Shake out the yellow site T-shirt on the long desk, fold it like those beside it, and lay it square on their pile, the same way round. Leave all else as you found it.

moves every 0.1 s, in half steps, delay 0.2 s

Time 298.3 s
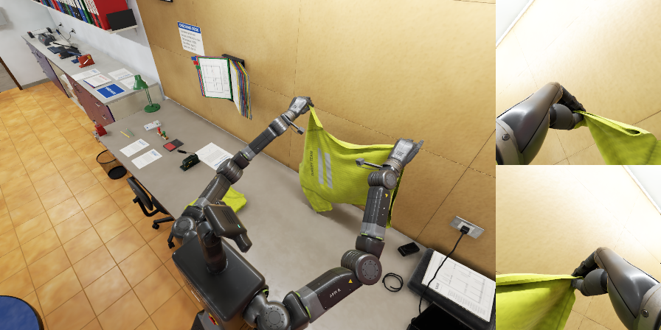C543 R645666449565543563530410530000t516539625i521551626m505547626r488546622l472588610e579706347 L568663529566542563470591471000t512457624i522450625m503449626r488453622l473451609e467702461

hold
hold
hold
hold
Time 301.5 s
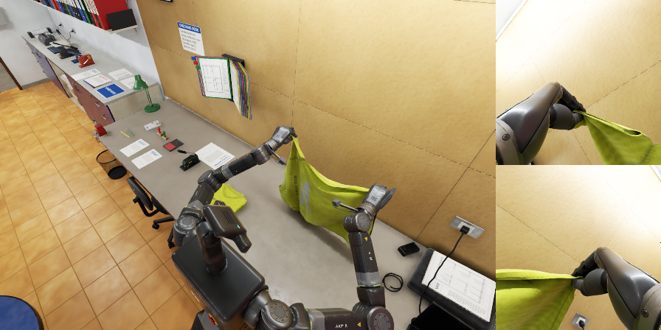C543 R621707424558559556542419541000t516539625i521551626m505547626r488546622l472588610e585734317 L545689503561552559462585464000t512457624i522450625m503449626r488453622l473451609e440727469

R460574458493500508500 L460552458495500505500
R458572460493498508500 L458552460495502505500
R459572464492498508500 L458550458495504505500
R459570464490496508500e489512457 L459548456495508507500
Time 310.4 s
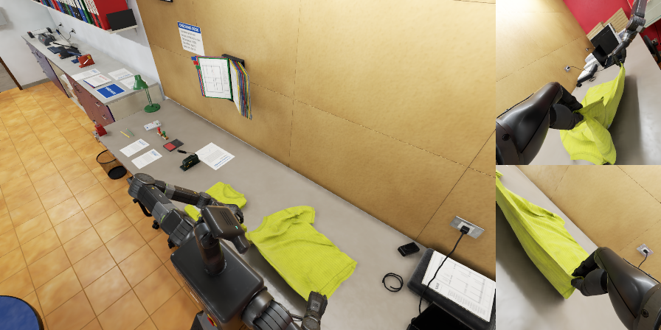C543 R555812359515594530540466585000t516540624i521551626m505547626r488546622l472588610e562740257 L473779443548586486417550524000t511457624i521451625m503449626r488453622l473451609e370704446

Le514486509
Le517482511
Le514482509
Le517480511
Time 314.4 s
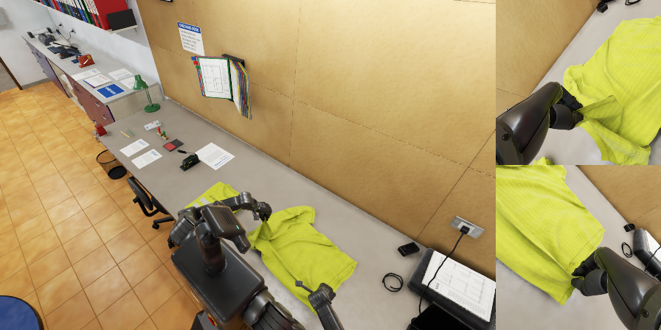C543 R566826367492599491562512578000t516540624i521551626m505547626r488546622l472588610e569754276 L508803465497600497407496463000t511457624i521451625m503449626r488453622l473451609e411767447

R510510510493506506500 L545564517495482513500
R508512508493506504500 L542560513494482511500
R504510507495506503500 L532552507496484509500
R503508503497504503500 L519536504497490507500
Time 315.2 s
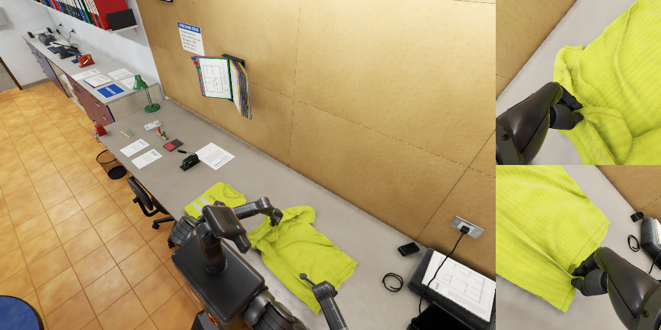C543 R568830370485598484566522572000t516540624i521551626m505547626r488546622l472588610e569757283 L522824470483598488419479446000t511457624i521451625m503449627r488453622l473451609e434773443

L498500498
hold
hold
R498498498
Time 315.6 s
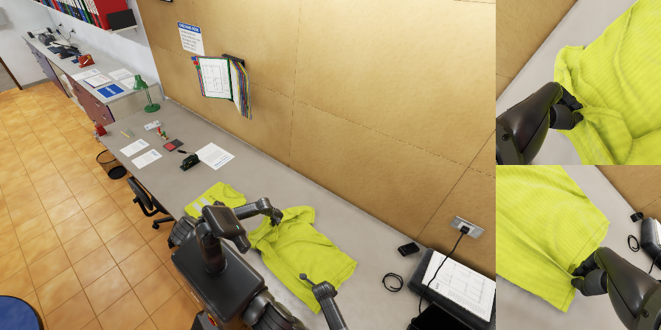C543 R568830370486598484566521572000t516540624i521551626m505547626r488546622l472588610e569757283 L522824470483598488419480445000t511457624i521451625m503449627r488453622l473451609e434774443

R495498497 L496498499
hold
L496498499
hold
hold
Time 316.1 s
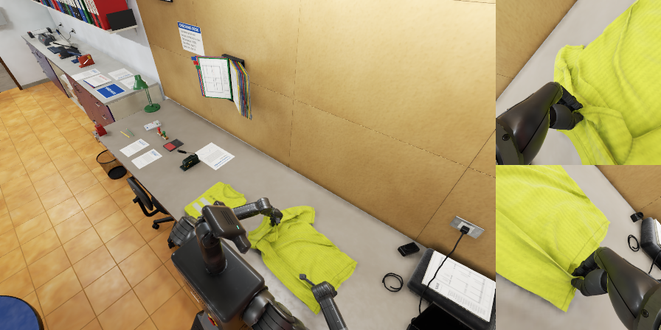C543 R568830369486598484566521572000t516540624i521551626m505547626r488546622l472588610e569757282 L521824469484598488419480445000t511457624i521451625m503449627r488453622l473451609e434774443

hold
R500500500500502500500 L504508509498498500500
R502504502500504500500e503498505 L510518518497494503500
R505506503500506500500 L515522523497492505500
R505508505500506500500 L517522521497490505500
R505508505500504500500 L517520521498490502500
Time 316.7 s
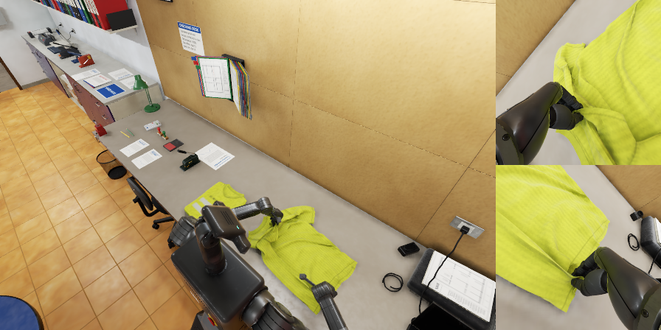C543 R568830369485598485567521571000t516540624i521551626m505547626r488546622l472588610e569757283 L523826472483598486420478443000t511457624i521451625m503449627r488453622l473451609e436773443

R505508505500504500500 L513520520498492502500
L509510512
L503504503500498502500
L500498500500498500500
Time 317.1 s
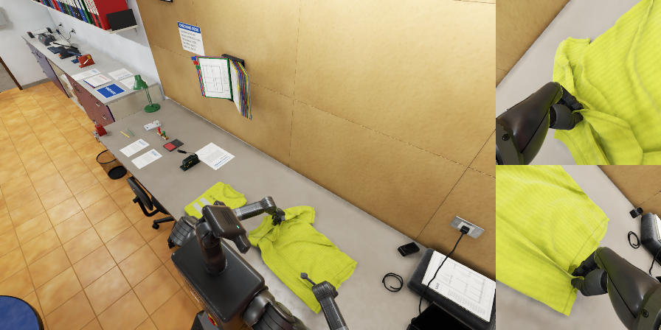C543 R569832370485598485569522569000t516540624i521551626m505547626r488546622l472588610e569758284 L526830476481597484424475440000t511457624i521451625m503449627r488453622l473451609e442773442

hold
hold
hold
Lt508470484i498517492m502509494r499496500l498496501
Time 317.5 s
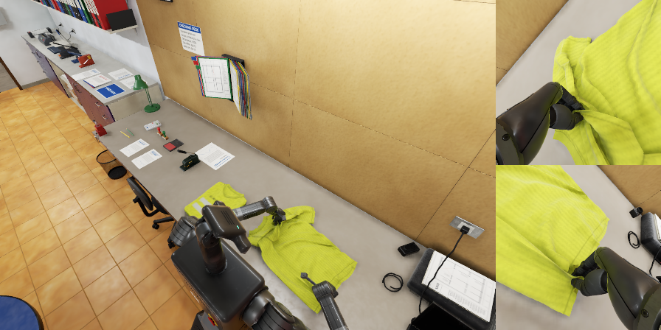C543 R569832370485598485569521569000t516540624i521551626m505547626r488546622l472588610e569758284 L526831476481597483425475439000t511457624i521451625m503449627r488453622l473451609e444772442

Lt505494496i499498499m501494499r499485501l496487501
Lt504518501i500480501m501483500r499476501l498477501
Lt504525501i500476500m501480499r499474501l501476499
Lt504529501i500476499m501482499r501485499l503484499
L498498498t501514500i500488499m500490499
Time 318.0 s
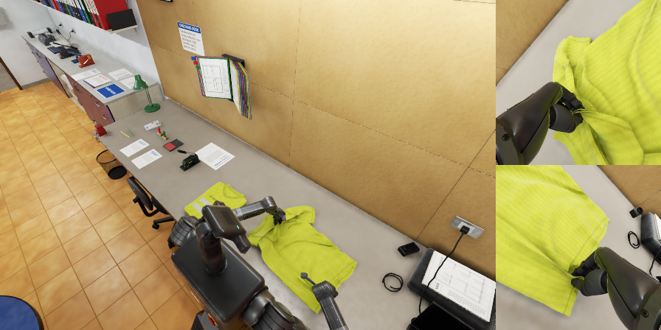C543 R569832370485598485569521569000t516540624i521551626m505547626r488546622l472588610e569758284 L526831476481597483425475439009t514463623i521441626m504438626r487435623l470434611e444772442

Lt500503500i500496500m500496500l501498499
Li500501500
hold
Li500501500
hold
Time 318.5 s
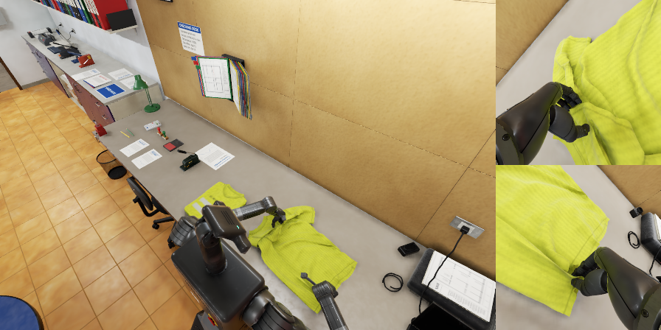C543 R569832370485598485569521569000t516540624i521551626m505547626r488546622l472588610e569758284 L526831476481597483425475439042t515482624i521425625m504424625r488425622l473423609e443772442

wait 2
L499478506503498497500
L498456511507496492500
L488434513510494488500
L473428508513494485500
L447432500517492482500
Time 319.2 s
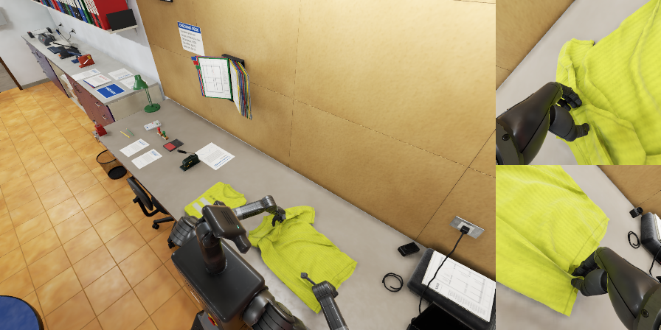C543 R569832370485598485569522569000t516540624i521551626m505547626r488546622l472588610e569758284 L526827477483597485425478437042t515482624i521425625m504424625r488425622l473423609e442772443

L424446488517492482500
L418466483513494485500
L429480483512496487500
L457492489
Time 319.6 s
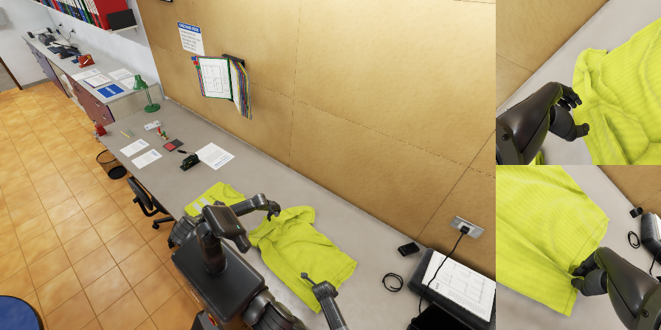C543 R569832371485598485569522569000t516540624i521551626m505547626r488546622l472588610e569758284 L518814477495600495427493432042t515482624i521425625m504424625r488425622l473423609e427773443

R500500500
hold
hold
hold
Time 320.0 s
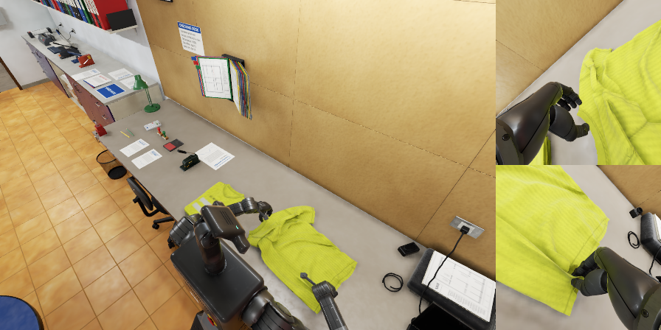C543 R569832370485598485569521569000t516540624i521551626m505547626r488546622l472588610e569758284 L509812475501600500428501431042t515482624i521425625m504424625r488425622l473423609e414773441

hold
Li500499500
Lt500506501i500491500m500497500r500499500
Lt499524500i500473497m500482499r500490500l499496500
Lt499540492i500458489m500466494r500474498l499487498
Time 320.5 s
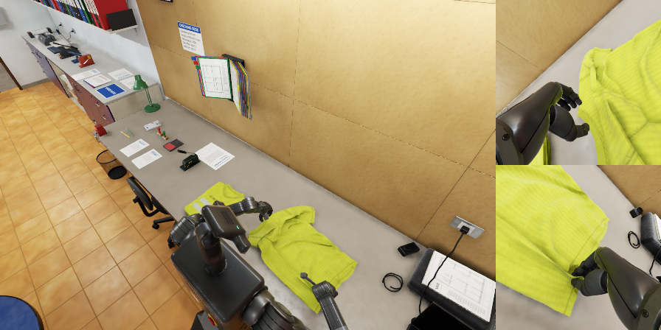C543 R569832370485598485569521569000t516540624i521551626m505547626r488546622l472588610e569758284 L509812475501600500428500431042t515482624i521425625m504424625r488425622l473423609e415773441

Lt500546482i500460485m500453485r500456488l497465487
Lt500533482m500466486r500458484l496463481
Lt500516488i500485490r500472486l498468477
Lt500505495m500492495r500487492l500485486
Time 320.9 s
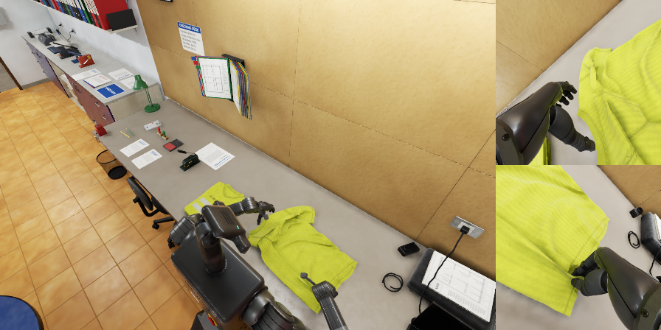C543 R569833370485598485569521569000t516540624i521551626m505547626r488546622l472588610e569758284 L509812475501600500428500431096t515520619i521385617m504391620r487399620l471407606e415773441

Lm500495497r500495496l501493492
L498502498
L495522495
L492544493r500499500
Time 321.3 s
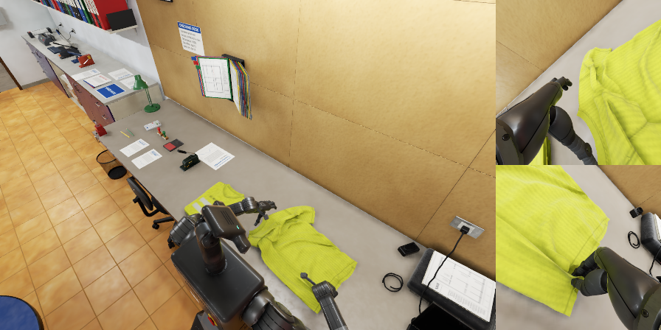C543 R569833370485598485569521569000t516540624i521551626m505547626r488546622l472588610e569758284 L509812475501600500428500431096t515536607i521371607m504371609r487370605l469376585e415773441

L492566490
L491576488
L494572489
L495558495
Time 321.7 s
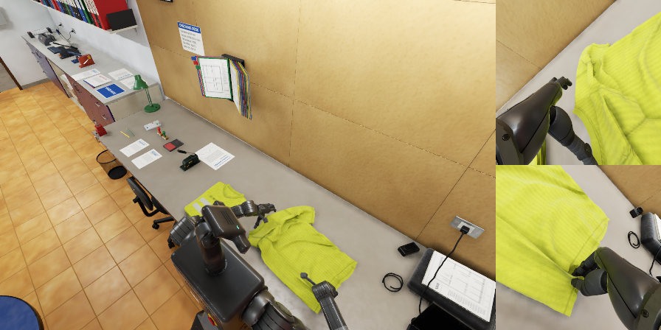C543 R569832370485598485569521569000t516540624i521551626m505547626r488546622l472588610e569758284 L508820474501600500428500431096t515536607i521370607m504370608r487369604l470376585e414775439

L498546500
L498542500
L498534500
L498528500
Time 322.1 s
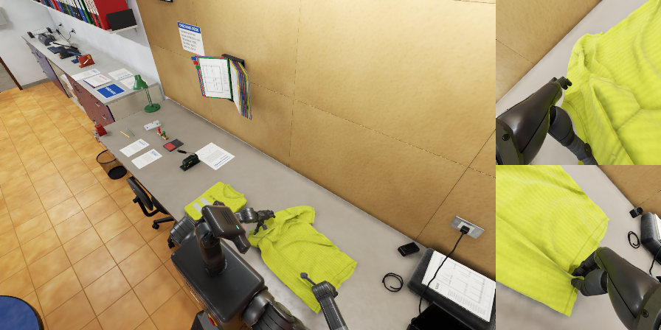C543 R569832370485598485569521569000t516540624i521551626m505547626r488546622l472588610e569758284 L507832473501600500428500431096t515536607i521370607m504370608r487369604l470376585e414778435

L500516500
L500508500
hold
hold
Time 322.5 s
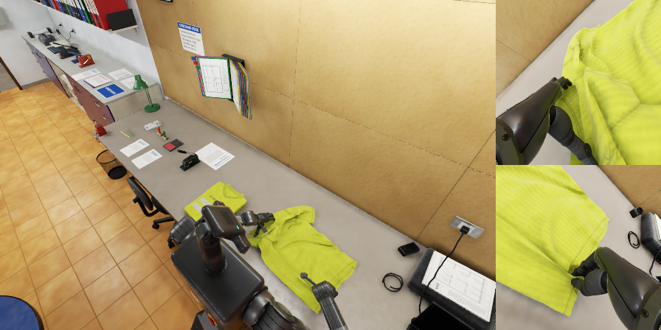C543 R569832370485598485569521569000t516540624i521551626m505547626r488546622l472588610e569758284 L507838473500600500428500431096t515536607i521370607m504370608r487369604l470376585e414779433

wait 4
L500498500
hold
hold
L500504500
L500508500
L498510500
L498506500
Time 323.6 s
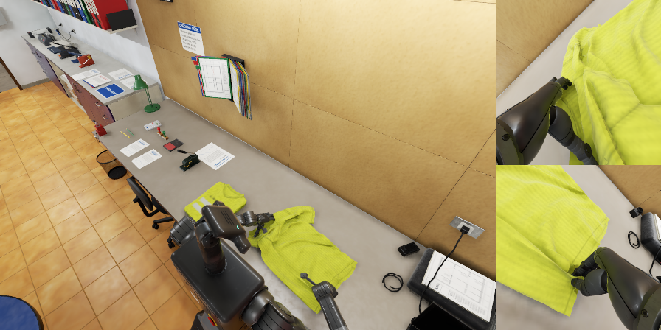C543 R569832370485598485569521569000t516540624i521551626m505547626r488546622l472588610e569758284 L507839473501600500428500431096t515536607i521370607m504370608r487369604l470376585e415780433

hold
hold
L498504502t500500499
L495506505
L487504513
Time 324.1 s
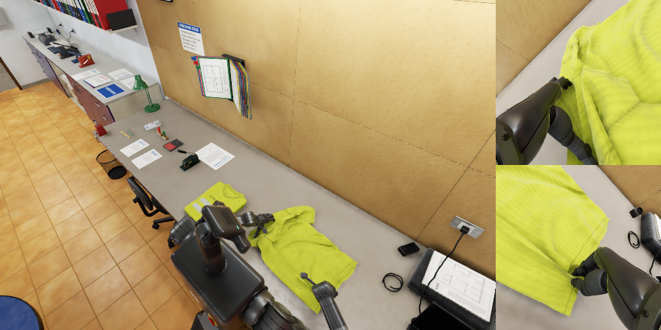C543 R569832370485598485569521569000t516540624i521551626m505547626r488546622l472588610e569758284 L507840473500600500428500431096t515536606i521370607m504369608r487369604l470376585e415780433

L476504522
L471502527t499499501
L471502527m500501500e479486517
L469502527t499498502m499502501e479484517
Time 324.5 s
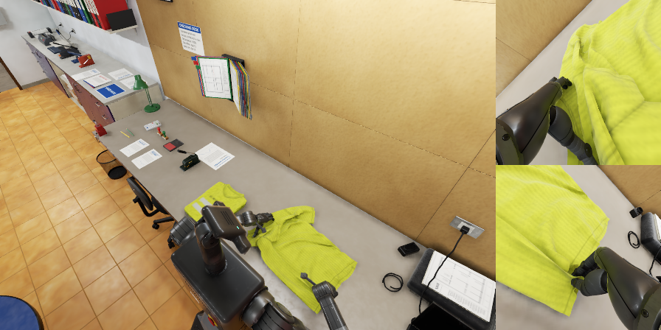C543 R569833370485598485569521569000t516540624i521551626m505547626r488546622l472588610e569758284 L505841476501600500428501431096t516537605i521370607m504369608r487369604l470376585e414779434

L470502529
L470502529
L471502527t498499501
L475502524
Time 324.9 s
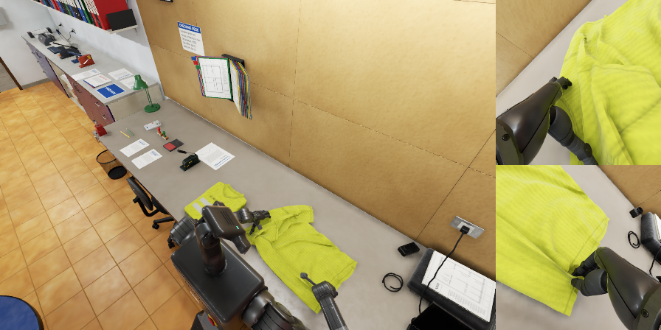C543 R569832370485598485569521569000t516540624i521551626m505547626r488546622l472588610e569758284 L500840481501600500428500431096t516537606i521370607m504369608r487369604l470376585e410776436

L480502519
L487502513t498499501
hold
hold
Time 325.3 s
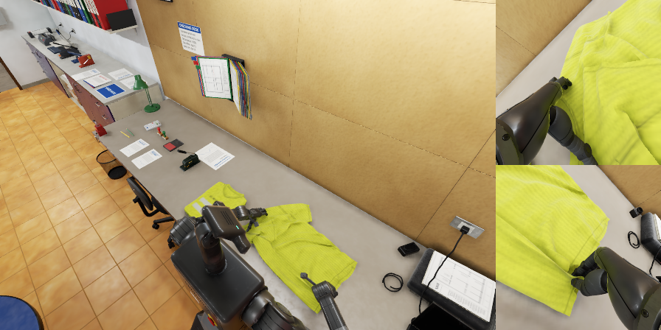C543 R569832370485598485569521569000t516540624i521551626m505547626r488546622l472588610e569758284 L496840485501600500428500431096t515537606i521370607m504370608r487369604l470376585e407774438

hold
hold
L493504504
L488504509
L482502512
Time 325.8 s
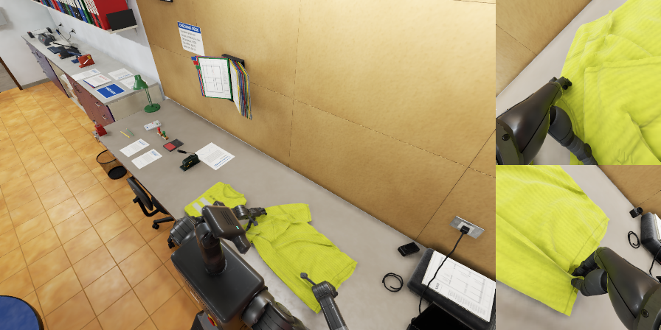C543 R569832370485598485569521569000t516540624i521551626m505547626r488546622l472588610e569758284 L495840486501600500428500431096t515536606i521370607m504370608r487369604l470376585e407774439

L483502514
hold
hold
hold
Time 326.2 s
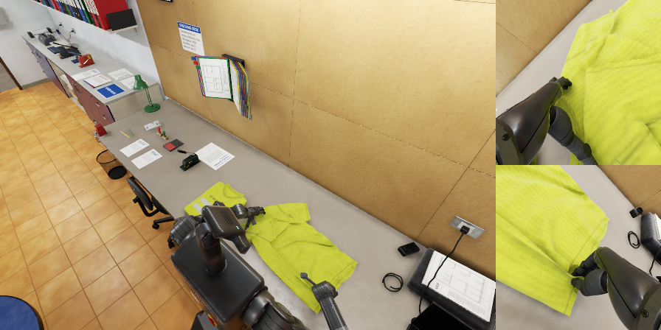C543 R569832370485598485569521569000t516540624i521551626m505547626r488546622l472588610e569758284 L492840488501600500428500431096t515536606i521370607m504370608r487369604l470376585e406773439

hold
Rt505537479i497475488m501489494r500501500
Rt503523488i498488495m500499497r500504500l500498500
Rt500497498i500509500m500515500r498517501l500495500
Rt500480500i500522499m500523500r499526500l501487500 Lm499501501
Rt500475501i500522499m501526500r498525501l501491499
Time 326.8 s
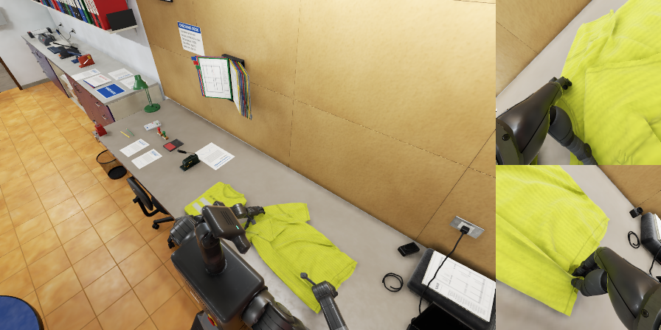C543 R569832370485598485569521569000t515541624i521552626m503548625r488548622l472586610e569758284 L492840488501600500428500431096t515536606i521370607m504370608r487369604l470376585e406772439

Ri500519499r500513500l500498498
Rt499492500i500507500m501508500r501506499
Ri500501500m500501500
Rt500501500 Lt499499501
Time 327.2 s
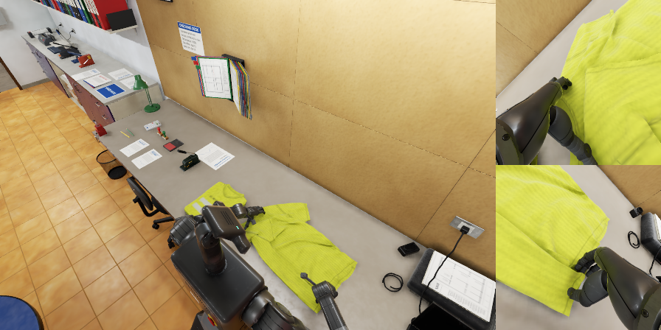C543 R569832370485598485569521569042t515518624i521576625m504575625r486574622l473576610e569758284 L492840488501600500428500431096t515536606i521370607m504370608r487369604l470376585e406772439

hold
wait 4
R498488500 L496490501t500496503i500503503m500504503r500504503l501504504
R498474502502500498500 L496476501t500491508i500509508m500509508r500509508l502508509
R503460505 L498458500t500488510i500512510m500512510r500512510l502511511
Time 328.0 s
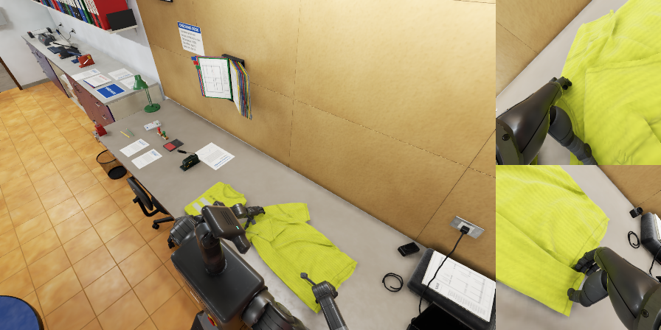C543 R569832370485598485569521569042t515518624i521575625m504575625r487576621l472578610e569758284 L492840488501600500428501431096t515536606i521370607m504370608r487369604l470376585e406772439

R507452505503500495500 L502446500t500490508i500512509m500512509r500512509l501512510
R510448506505500495500 L504438501500504500500t500493504i500513508m500513508r500513508l500511509
R512446508505500495500 L508434500500512500500t500495503i500512508m500513507r500513507l500510507
R516446515505500495500 L515434503500518500500t500496502i500511506m500512505r500512505l500510506
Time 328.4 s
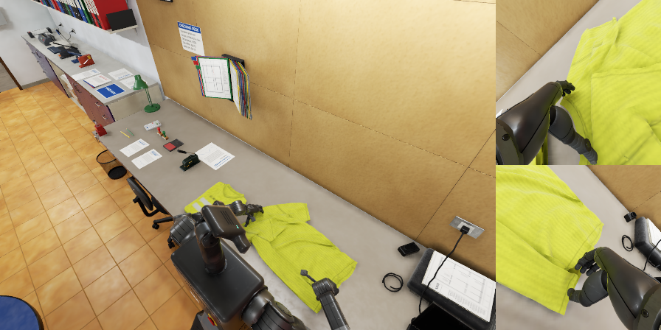C543 R570825371487598487570519569042t515518624i521575625m504575625r487576621l472578610e570756284 L492832488501600500428500431096t515524616i521383617m504383619r487382615l472390598e403770441

R523444520507500492500 L528434504500522498500t500496502i500511504m500512502r500511503l500509505
R528444526507500492500 L538434504500524500500t500494503i500511502m500511500r500510501l500509504
R536444531507500494500 L546432502500526500500t500492504i500509501m500512500r500512500l501510504
R541444536507500494500 L556432504500526500500t500490504i500510500m500513500r500512500l501509503
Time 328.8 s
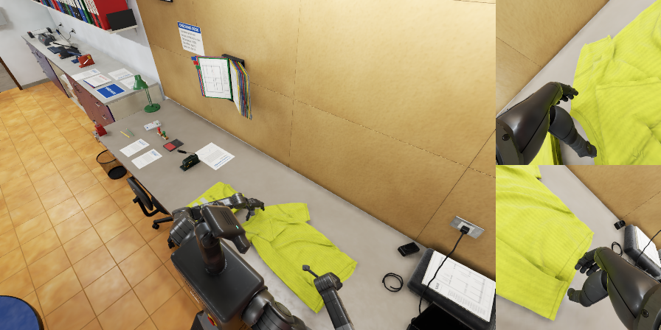C543 R574814375491599491571512570042t515518624i521575625m504575625r487576621l472578610e572753283 L496819489501600500420501440096t515518619i521398625m504399625r487398621l472402606e402765446

R549444536507500492500 L567430508498524500500t500490503i500512500m500513500r500512500l500509502
R553442535507500492500e519480522 L579426507498524500500t500490502i500512500m500511500r500511500
R557440536507500492500 L585424504500524500500t500492500i500505500m500505500r500505500l500504500
R551450534507500494500 L577434504500522500500t500489500i500505500m500503500r500504500
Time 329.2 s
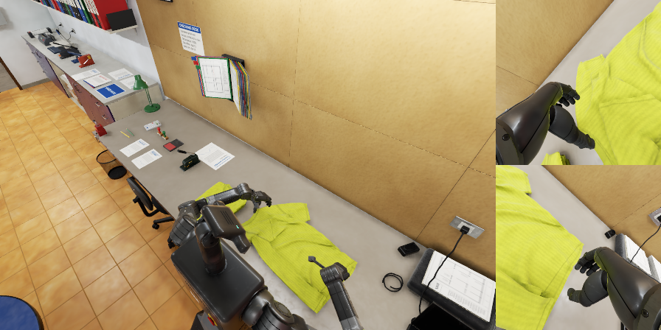C543 R581805381495600495571507570042t515518624i521575625m504575625r487576621l472578610e575751287 L505808490501600500412500453082t515509624i521410625m504413625r488411621l473413609e410761452

R539464528505500497500 L560450503500516500500t500489500
R520480516503500497500 L533472503500508498500t500488500
Lt501486500i500508500m500504500
Lt500499500i500501500m500500501
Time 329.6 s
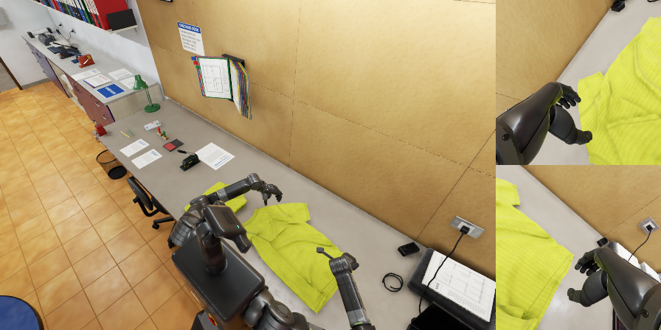C543 R592795389499600499571502570042t515518624i521575625m504575625r487576621l472578610e578748292 L522795491500600499406500467061t515494624i521418625m504419625r488418621l473417610e425758457

Lt500499500
Lm500498500
Li500497500
Lt500505501i500492501m500496500r500499500l500499500
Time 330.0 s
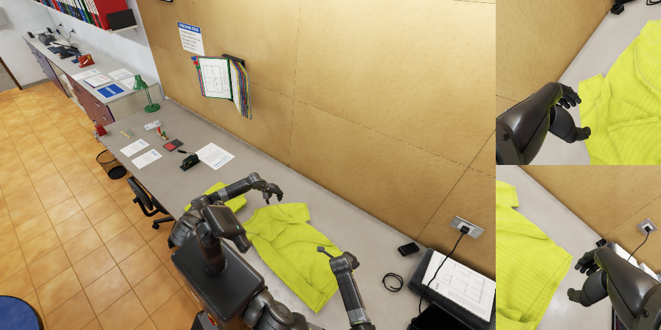C543 R592794389500600499571501570042t515518624i521575625m504575625r487576621l472578610e578748292 L522794491501600499405501467053t515488624i521421625m504420626r488418621l473417610e427757457

Lt500514501i500487501m500488501r500492501l500495499
Lt500521499i500480499m500480500r500483501l500490498
Lt500519498i500482498m500479500r500479500l499483494
Lm500486499r500486499l500486495
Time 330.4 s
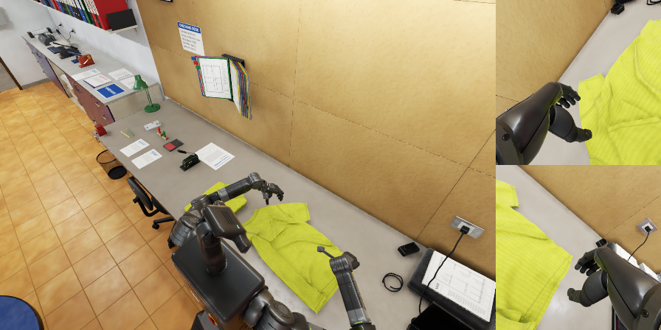C543 R592794389500600499571501570042t515518624i521575625m504575625r487576621l472578610e578748292 L522794491501600499406501467065t515494625i521412626m504415626r488416622l473415609e427758457

Lr500491499
Ll500496498
Ll500497499
B504499500
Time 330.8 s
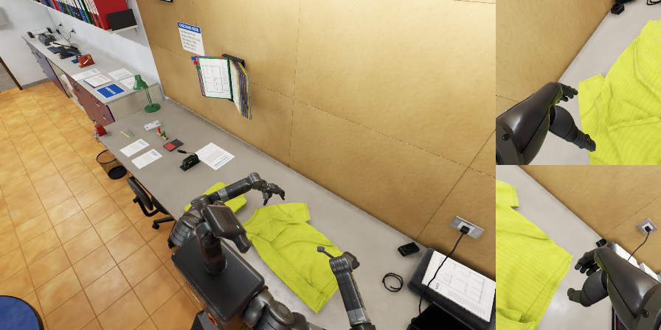C543 R592794389500600499571501570042t515518624i521575625m504575625r487576621l472578610e578748292 L522794491501600499406501467096t515512623i521394624m504394625r487395622l472398603e427758457

B515496500
B529492500
B537490500
Ll500501501 B537490500
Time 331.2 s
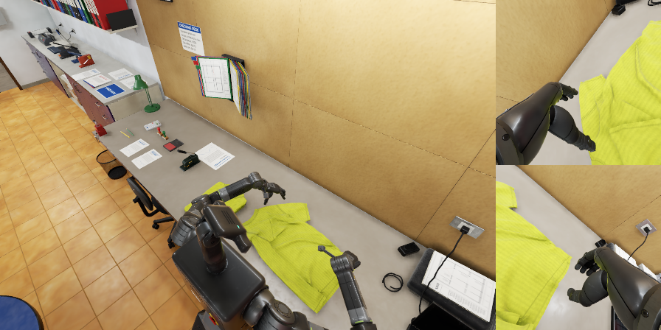C543 R594793390500600500571500570042t515518624i521575625m504575625r487576621l472578610e580748293 L524793493502600500406501467096t515512623i521394624m504394625r487393622l472396602e429758459

B529492500
Ll499500500 B515496500
Ll500499500
hold
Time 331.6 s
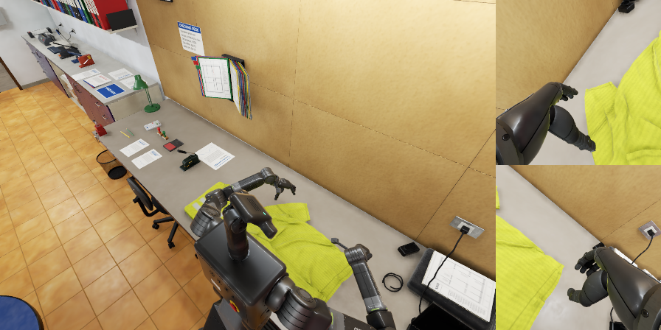C543 R610796399499600499571502570042t515518624i521575625m504575625r487576621l472578610e594748301 L540795501500600499406500467096t515512623i521394624m504394625r487393622l472396603e443757466

hold
hold
hold
hold
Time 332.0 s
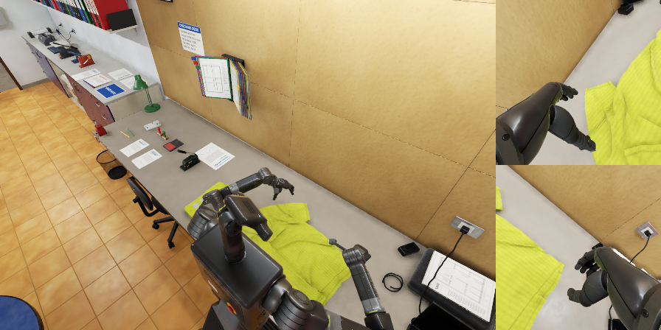C543 R607794397500600500571500570042t515518624i521575625m504575625r487576621l472578610e594748301 L537794500501600500406501467096t515512623i521394624m504394625r487393622l472396602e442758466

hold
hold
hold
hold
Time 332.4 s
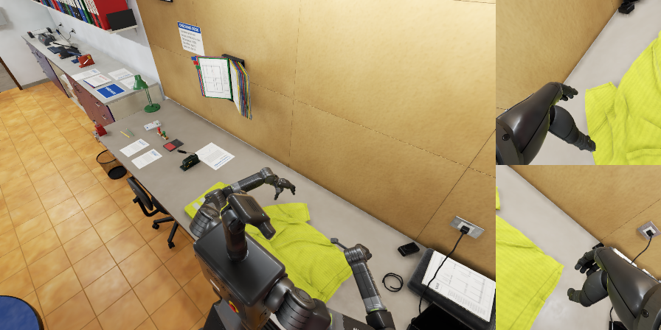C543 R609795398499600499571501570042t515518624i521575625m504575625r487576621l472578610e594748301 L539794501501600499406500467096t515512623i521394624m504394625r487393622l472395602e443758466

hold
R500506500e494518501 L500506500e503510497
R498520500e488544503 L500520498e503528497
R498538498e486568503 L497538497e503546495
